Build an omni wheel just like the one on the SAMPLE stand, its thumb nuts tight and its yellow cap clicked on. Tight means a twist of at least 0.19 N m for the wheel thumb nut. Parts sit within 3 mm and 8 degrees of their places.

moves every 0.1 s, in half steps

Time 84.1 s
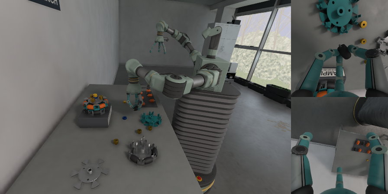C524 R533536617500600500479500402142t500418647i571541647m429541647e597504633 L488601432510599488574485434016t500533646i506496646m493496645e533550393

L491506341489448501500
L491512341489446501500
L491514341489446501500i494511494m505506496
L491522341487444502500
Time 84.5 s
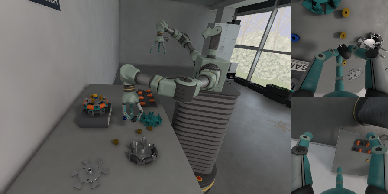C524 R533536617500600500479500402142t500418647i571541647m429541647e597504633 L486604404514598486591482462016t500533646i506496646m493496645e542550384

L493528344487446502500
L492536351488452503500
L494538366490462502500
L494536394490474502500
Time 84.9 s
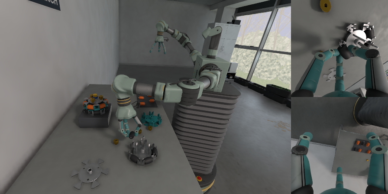C524 R533536617500600500479500402142t500418647i571541647m429541647e597504633 L484610379517597485598481490016t500533646i507496646m493496645e545552382

L498528426492482502500
L499516461m504505497
hold
hold
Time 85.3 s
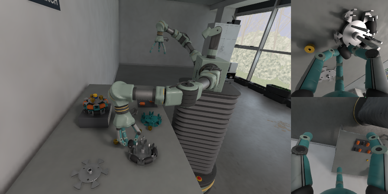C524 R533536617500600500479500402142t500418647i571541647m429541647e597504633 L484613372518597483598481496016t500533646i507496646m493496645e544554382

hold
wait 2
L502496504
L503496505
hold
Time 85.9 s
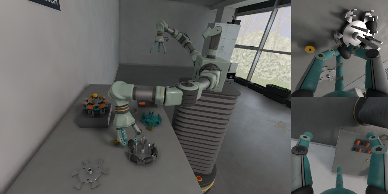C524 R533536617500600500479500402142t500418647i571541647m429541647e597504633 L484613372518597483598481496016t500533646i507496646m493496645e544554382

hold
hold
L503498501
L502502504502504499500t500487496i495511495m503505498
L503506505501510497500
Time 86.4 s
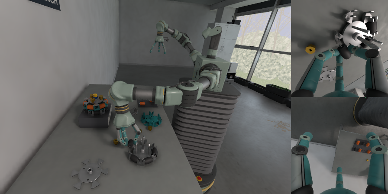C524 R533536617500600500479500402142t500418647i571541647m429541647e597504633 L484614372518597483598481495016t500533646i507496646m493496645e544554382

L503508505501512497500
L502510504
L501508502
L501508502
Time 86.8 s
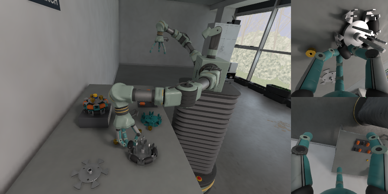C524 R533536617500600500479500402142t500418647i571541647m429541647e597504633 L484616373518597482597480490016t500533646i507496646m493496645e544555383

L503506501506500499500
L504504503515500499500
L504502500524500500500
L504504498530500499500
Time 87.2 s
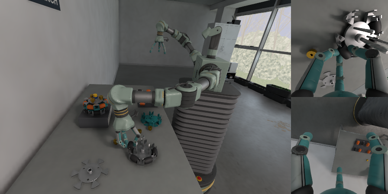C524 R533536617500600500479500402142t500418647i571541647m429541647e597504633 L484617373519598491597480488016t500533646i507496646m493496645e543555383

L503506496529500500500
L501508497520500500500
L501510497511500499500
L502510499
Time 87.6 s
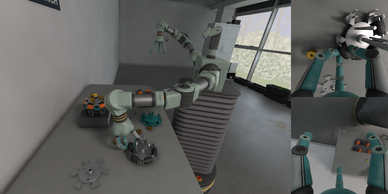C524 R533536617500600500479500402142t500418647i571541647m429541647e597504633 L484619373520598503597481486016t500533646i507496646m493496645e542556385

L504510498
L504510500
L504512500
L503508501
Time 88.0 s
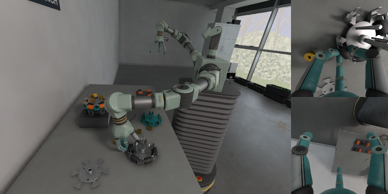C524 R533536617500600500479500402142t500418647i571541647m429541647e597504633 L484622372520598503597481486016t500533646i507496646m493496645e541558385

hold
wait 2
Lt500491497i495506496m502504498
Lt500497499i499502499m501501499
Lt500501500i501500500m499500500
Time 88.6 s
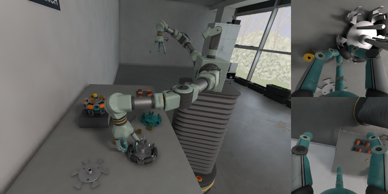C524 R533536617500600500479500402142t500418647i571541647m429541647e597504633 L484622372520598503597481486017t500533646i507496646m493496645e541558385

Lt500502500i502499500m498499500
Lt500503500i503499500m497498500
Lt500504500i505498500m495497500
Lt500512500i520489500m480489501
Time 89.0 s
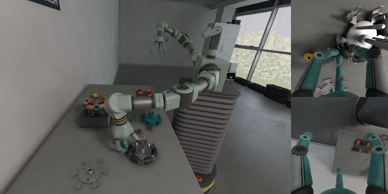C524 R533536617500600500479500402142t500418647i571541647m429541647e597504633 L484622372520598503597481486024t500537647i510494646m490494645e541558385

Lt500512500i524486500m477487501
Lt500507500m480489501
Lt500499500i511494500
Lt500496500
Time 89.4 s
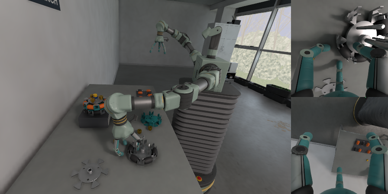C524 R533536617500600500479500402142t500418647i571541647m429541647e597504633 L484622372520598503597481486064t500547647i532481646m468481646e541558385

Lt500494500
Lt500494500
hold
hold
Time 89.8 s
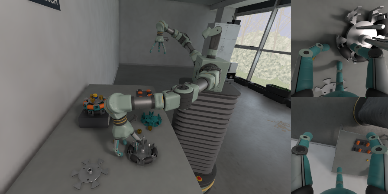C524 R533536617500600500479500402142t500418647i571541647m429541647e597504633 L484622372520598503597481486061t500539647i533481646m467481646e541558385

hold
L504466503
L504436503
L504418505500502500500
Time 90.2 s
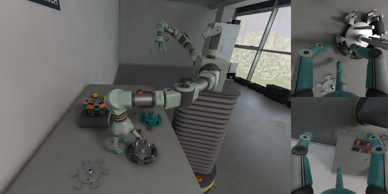C524 R533536617500600500479500402142t500418647i571541647m429541647e597504633 L484616372520598503597481486061t500539647i533481646m467481646e541556385

L507426510501508502500
L509446538505526502500
L516464570509550505500
L521478601513572505500
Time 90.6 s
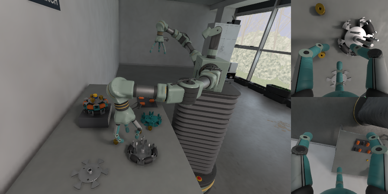C524 R533536617500600500479500402142t500418647i571541647m429541647e597504633 L485608380518598502593484468061t500539647i533481646m467481646e544551382

L526484620516586506500
L528488629516594506500
L528492633516596506500
L527496631516596506500
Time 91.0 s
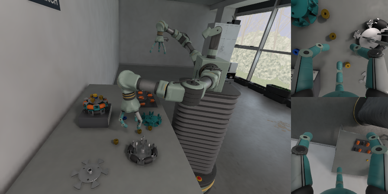C524 R533536617500600500479500402142t500418647i571541647m429541647e597504633 L489606401516599502562491422061t500539647i533481646m467481646e548551380

L527498631516596506500
L527498631516596506500
L527498631514598507500
L527500631513598505500
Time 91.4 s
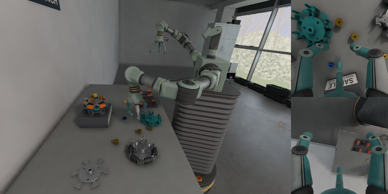C524 R533536617500600500479500402142t500418647i571541647m429541647e597504633 L493606424513599501509500400061t500539647i533481646m467481646e544552382

L527500631513598505500
L527500631513596505500
L528500633512598506500
L528502633512598506500
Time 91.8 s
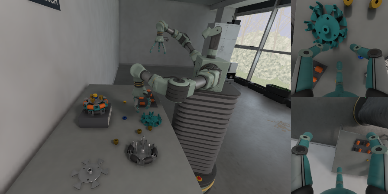C524 R533536617500600500479500402142t500418647i571541647m429541647e597504633 L497607447511599501452506412061t500539647i533481646m467481646e536552390

L528504633510598506500
L527504631510598506500
L527504631510598506500
L528504633509600505500
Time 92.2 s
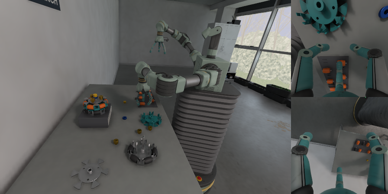C524 R533536618500600500479500402142t500418647i571541647m429541647e597504633 L502608470508600501411507455061t500539647i533481646m467481646e526552402

L528504633509600505500
L528504633507600506500
L527506631507598506500
L527506631504598505500
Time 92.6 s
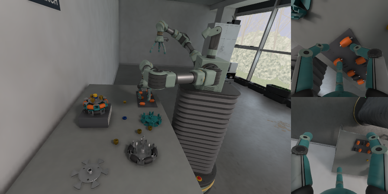C524 R533536618500600500479500402142t500418647i571541647m429541647e597504633 L506609493506600500401506513061t500539647i533481646m467481646e517551421

L527506631504598505500
L527506631504600505500
L527506631504600505500
L529508630504600505500
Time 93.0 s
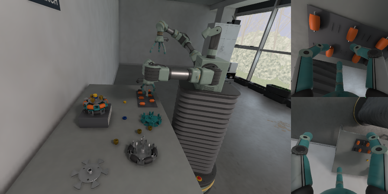C524 R533536618500600500479500402142t500418647i571541647m429541647e597504633 L510611513504600499421503561061t500539647i533481646m467481646e512548443

L526508629504598505500
L526508625503596505500
L524508615502588504500
L521506592502572504500
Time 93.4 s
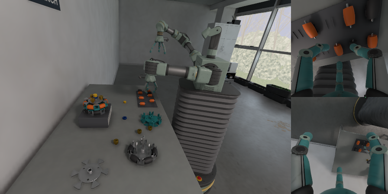C524 R533536618500600500479500402142t500418647i571541647m429541647e597504633 L514613535501600499467501594061t500539647i533481646m467481646e512546466

L515502564502552504500
L509500533
L503498512503512501500
hold
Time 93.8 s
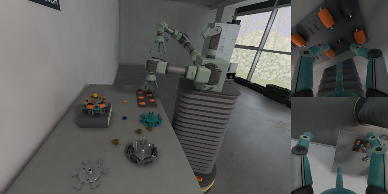C524 R533536618500600500479500402142t500418647i571541647m429541647e597504633 L516613544500600500490500599061t500539647i533481646m467481646e514545474

hold
L501498497500500500500
hold
hold
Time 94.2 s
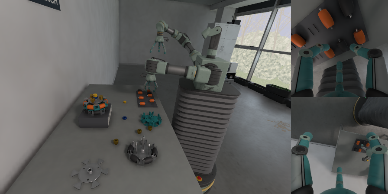C524 R533536618500600500479500402142t500418647i571541647m429541647e597504633 L516613544500600500490500599061t500539647i533481646m467481646e514545474

hold
hold
L502496495
L501498493
hold
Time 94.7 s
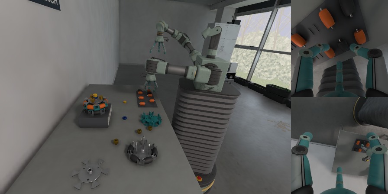C524 R533536618500600500479500402142t500418647i571541647m429541647e597504633 L516613544500600500490500599061t500539647i533481646m467481646e514545474

hold
hold
L501512497
L501528497
L501540497
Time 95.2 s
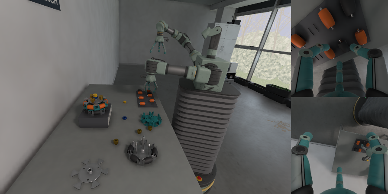C524 R533536618500600500479500402142t500418647i571541647m429541647e597504633 L515615543500600500490500599061t500539647i533481646m467481646e514546474

L501540497
L501526497
L501512497
hold
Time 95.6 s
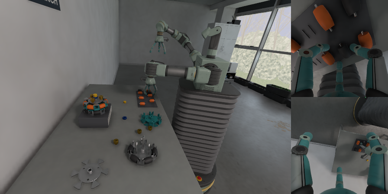C524 R533537618500600500479500402142t500418647i571541647m429541647e597504633 L515621543500600500490500599061t500539647i533481646m467481646e514550474

hold
hold
Lt500495500i496502500m504502500
hold
Lt500495500m504502500
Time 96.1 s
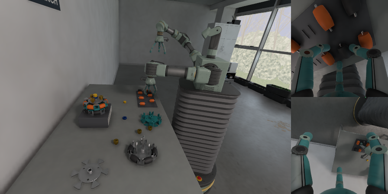C524 R533536618500600500479500402142t500418647i571541647m429541647e597504633 L515621543500600500490500599055t500536647i531482646m469482646e514550474

Lt500498500i496502500m504502500
Lt500501500m504502500
Lt500501500i497502501m504502501
L503498496i497502501m504502501
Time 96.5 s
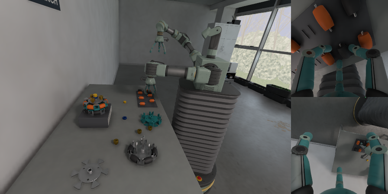C524 R533536618500600500479500402142t500418647i571541647m429541647e597504633 L515621543500600500490500599049t500536647i527484646m473484647e514550474

Li496502500m504503500
Li495503500m505503500
Li495503500m505503500
Li496503500m505503500
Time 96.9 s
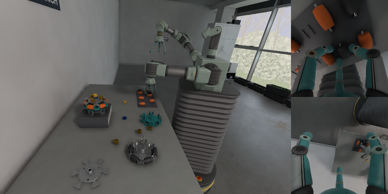C524 R533536618500600500479500402142t500418647i571541647m429541647e597504633 L515621543500600500490500599042t500536647i522487647m478487647e514550474

Li495503500m505503500
Li495503500m505503500
Li495503500m505503500
Li495503500m506503500
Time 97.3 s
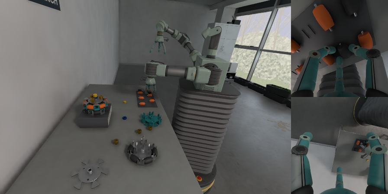C524 R533536618500600500479500402142t500418647i571541647m429541647e597504633 L515621543500600500490500599033t500536647i517490647m484490647e514550474

Lt500499500i495503500m506503500
Li495503500m506503500
Li495503500m505503500
Lt500498500i498501499m502502499
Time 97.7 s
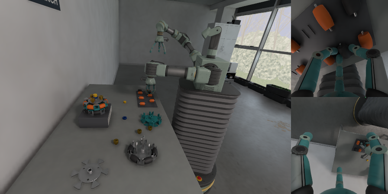C524 R533536618500600500479500402142t500418647i571541647m429541647e597504633 L515621543500600500490500599024t500536647i512494647m490494647e514550474

Lt500495499i495503497m505503497
Lt500491497i491505494m509506493
Lt500488496i488506492m512507491
Li491505494m510507493
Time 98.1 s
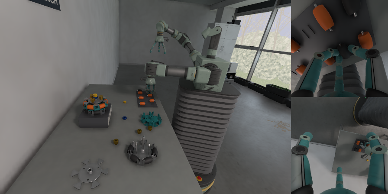C524 R533536618500600500479500402142t500418647i571541647m429541647e597504633 L515621543500600500490500599016t500533646i507496644m494495645e514550474

Lt500488496i492506495
Lt500489497i491506495m508507495
hold
hold
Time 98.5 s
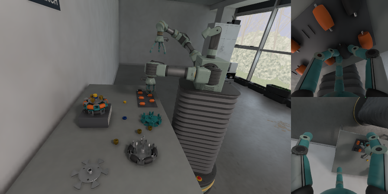C524 R533536618500600500479500402142t500418647i571541647m429541647e597504633 L515621543500600500490500599016t500533646i506496644m494495645e514550474

L502472495500498500500
L501448488500496500500
L502430466501486502500
L503430437502472504500
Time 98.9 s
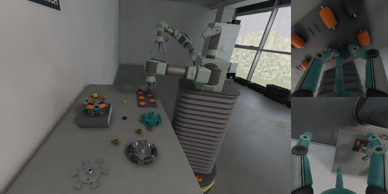C524 R533537618500600500479500402142t500418647i571541647m429541647e597504633 L515615542500600500487500599016t500533646i506496644m494495645e513546472

L501438400501456506500e488472404
L501448371501444506500i491506494m508508495
L501460353501436506500
L501470347501434506500
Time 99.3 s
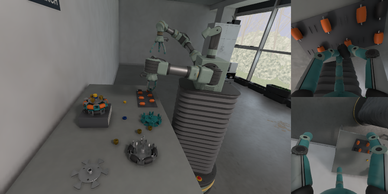C524 R533536618500600500479500402142t500418647i571541647m429541647e597504633 L515606522496600500458498591016t500533646i506496644m494495645e512541452

L502478346501432506500
L502482346502432508500
L501486344503432507500
L501490344503432507500i490507493m507508495
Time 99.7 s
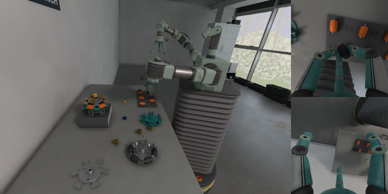C524 R533536618500600500479500402142t500418647i571541647m429541647e597504633 L515602496491600499426494567016t500533646i506496644m494495645e515541426

L501494344505432506500
L501496344506432508500
L501498344506432508500
L501498344506434508500
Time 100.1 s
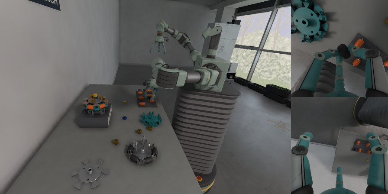C524 R533536618500600500479500402142t500418647i571541647m429541647e597504633 L514602469487599499406488532016t500533646i506496644m494496645e528543400

L502500346506434508500
L501502347509434509500
L501506347509432509500
L501506347511432510500
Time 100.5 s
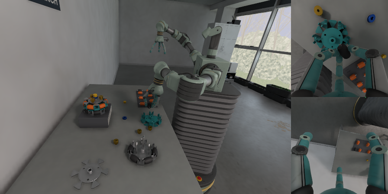C524 R533536617500600500479500402142t500418647i571541647m429541647e597504633 L514603443483598498402483492016t500533646i506496644m494496645e550547378

L502508346511432510500i491507493m506508495
L502510346511434510500
L502512346511434510500
L501514347511434510500
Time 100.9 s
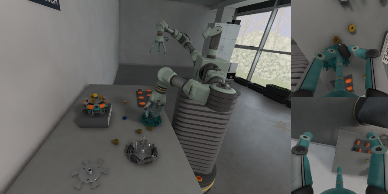C524 R533536617500600500479500402142t500418647i571541647m429541647e597504633 L514605416478598498414480453016t500533646i505496643m493496645e574549366

L500516352513436509500
L501518358513438509500e593506480
Re496502497 L503522381511448508500e570510489
L504526410508460507500
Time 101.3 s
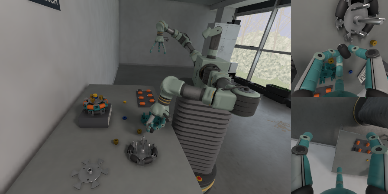C524 R533537617500600500479500402142t500418647i571541647m429541647e597504632 L514608391474597497439481423016t500533646i505496643m493496645e592550362

L502530448504478505500
L502534477
L502526495
hold
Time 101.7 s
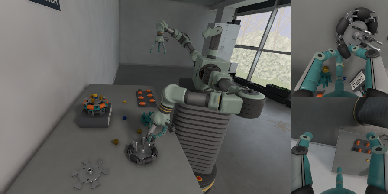C524 R533536617500600500479500402142t500418647i571541647m429541647e596504632 L513614385473596496447482417016t500533646i505496643m493496645e595551361

hold
Lt500488496i491508493m506508496
hold
hold
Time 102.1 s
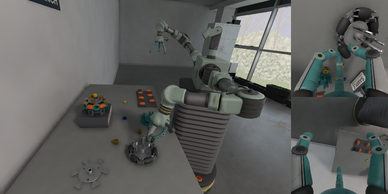C524 R533536617500600500479500402142t500418647i571541647m429541647e597504632 L513615385473596496447482417016t500533646i505496643m493496646e595551361

hold
L502498504
L503496505
hold
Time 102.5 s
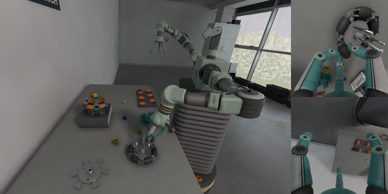C524 R533536617500600500479500402142t500418647i571541647m429541647e597504632 L513615385473596496447482417015t500533646i505496643m493496646e595551361

hold
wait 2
L502500499503502505500
L501500497505506511500
L501504497505506511500i493508493
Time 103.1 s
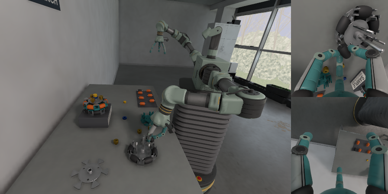C524 R533536617500600500479500402142t500418647i571541647m429541647e597504632 L513615385472596497446481418015t500533646i505496643m493496646e596551361

L502504499
L503508501
L503508501
L503506501495500494500
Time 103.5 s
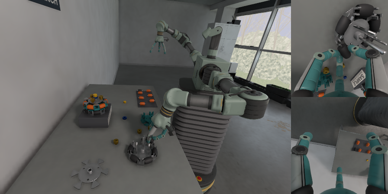C524 R533536617500600500479500402142t500418647i571541647m429541647e597504632 L513616385468595499445481419015t500533646i505497642m493497646e598551361

L503504501489500485500i494507495
L499502503485500478500
L497504504484500475500
L497506504485500478500
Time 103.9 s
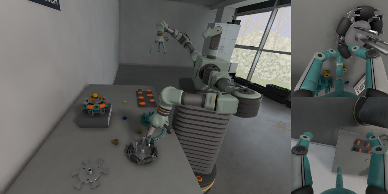C524 R533536617500600500479500402142t500418647i571541647m429541647e597504632 L513618385478597493443481420015t500533646i505497643m493497646e591550362

L497508504
L499510503495500494500
L501510502
L503512501
